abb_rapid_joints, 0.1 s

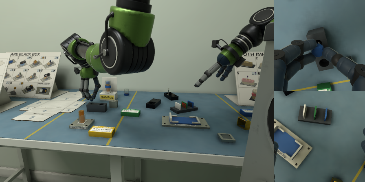R joints -22 -14 125 43 -91 67, 406 5 164, 50 30 -81, 63 -77 10, 126, tips 0 -75 146, 12 74 147, -12 74 147. L joints 46 9 91 37 -84 113, 455 508 70, 0 0 -100, 92 -39 1, 8, tips 0 13 144, 12 -13 146, -12 -12 145. Torso joints 756. Camera -231 228 279, 96 10 -25, 10 -100 0
T_ROB_R: MoveAbsJ [-21.8,-14.2,125.4,43.2,-90.9,66.6], vmax, fine, tool0;
T_ROB_R: g_MoveTo 126.1;
T_ROB_R: Set_thumb [0.0,-74.8,145.6];
T_ROB_R: Set_index [11.5,73.6,146.7];
T_ROB_R: Set_middle [-11.5,73.6,146.7];
T_ROB_L: MoveAbsJ [45.7,9.0,90.8,37.3,-84.0,112.7], vmax, fine, tool0;
T_ROB_L: g_MoveTo 8.1;
T_ROB_L: Set_thumb [0.0,12.8,143.9];
T_ROB_L: Set_index [11.5,-12.8,146.1];
T_ROB_L: Set_middle [-11.5,-12.0,145.2];
Set_torso [755.9];

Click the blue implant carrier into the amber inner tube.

T_ROB_R: MoveAbsJ [-21.8,-14.3,125.4,43.2,-90.9,66.6], vmax, fine, tool0;
T_ROB_L: MoveAbsJ [47.1,7.5,98.0,37.5,-89.5,115.1], vmax, fine, tool0;
T_ROB_L: g_MoveTo 0.0;
T_ROB_L: Set_thumb [0.0,0.3,138.5];
T_ROB_L: Set_index [11.5,-0.6,141.3];
T_ROB_L: Set_middle [-11.5,-3.4,141.5];
